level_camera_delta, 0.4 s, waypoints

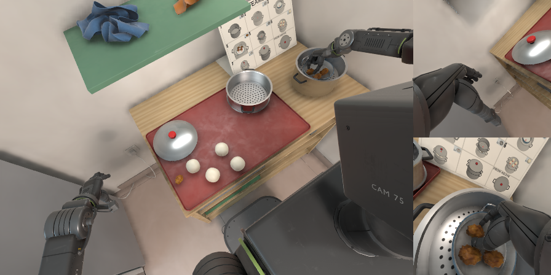R 399 714 687, -15 97 -21, -30 15 94, 18, tips 12 18 105, 13 59 105, 6 37 58, -9 35 52, -19 34 47. L -388 585 128, -4 100 8, 41 9 -91, 81, tips 13 10 103, 18 -89 104, 3 -90 105, -11 -90 102, -24 -88 86. Base. Camera 793, -11 89 45, 99 13 0

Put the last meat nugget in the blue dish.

R500455500500499500501t500500500i500501500m500500502r500499502l500500501 L500500500500500500500 B500500500
